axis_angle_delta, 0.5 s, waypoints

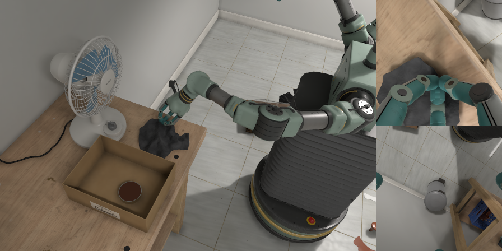R 501 -147 353, 0 0 -100, 0 100 0, 142, tips 0 -82 147, 71 41 147, -71 41 147. L 692 399 17, 48 16 -87, -14 -96 -25, 0, tips 0 7 147, 6 -5 149, -6 -6 148. Camera 344 1147 939, 21 -62 -75, -92 -38 6

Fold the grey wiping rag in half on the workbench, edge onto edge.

right position: 0.0 0.1 0.0
left position: -0.4 1.2 7.1; rotation: 0.50 0.28 0.82 0.6; thumb: 0.0 -0.8 -0.4; index: -1.2 0.8 -0.7; middle: 0.9 0.8 -0.6
